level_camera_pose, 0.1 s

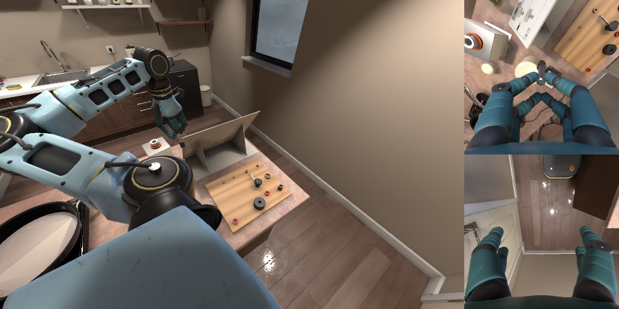R 495 299 -56, 0 100 0, -53 0 85, 112, tips 19 -66 131, 19 66 131, -19 66 131, -19 -66 131. L -205 335 447, 0 100 0, 92 0 -40, 6, tips 18 11 131, 19 -12 132, -19 -6 130, -19 6 130. Base. Head 58 45. Camera 1583, 0 71 71, 100 0 0
R624575236500600500447500585112t500500500i500500500m500500500r500500500 L449584362500600500592500460006t500500500i500500500m500500500r500500500 B500500500 E500500

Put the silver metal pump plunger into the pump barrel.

L439583366500600500593500463000t500492497i500514494m500509496r500491496 E499500
